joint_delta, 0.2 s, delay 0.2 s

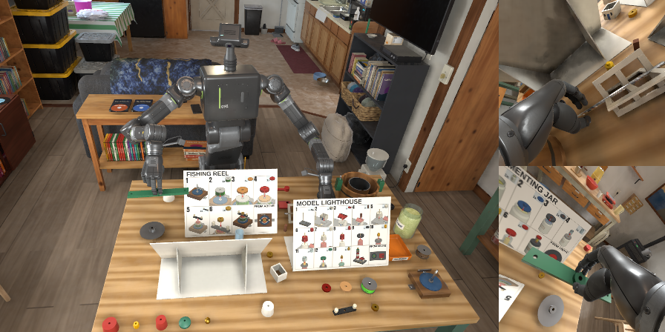R joints 41 54 -23 101 43 -84 32, 499 -396 290, 5 -2 -100, 98 -20 5, 20, tips 15 27 124, 24 61 125, 6 64 125, -10 43 56, -22 42 51. L joints 23 38 -23 79 41 -55 2, 509 345 48, -1 0 -100, -99 16 1, 21, tips 15 -29 125, 24 -65 126, 6 -65 125, -10 -40 66, -22 -39 60. Torso joints 381. Base. Camera 1568 -361 1161, -78 24 -58, 25 97 6

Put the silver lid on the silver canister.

R500500500500501499500485t502518495i499491497m500492497r500499500l500500500 L437501537554446499605501t500500500i500500500m500500501r500500500l500500501 B500500500
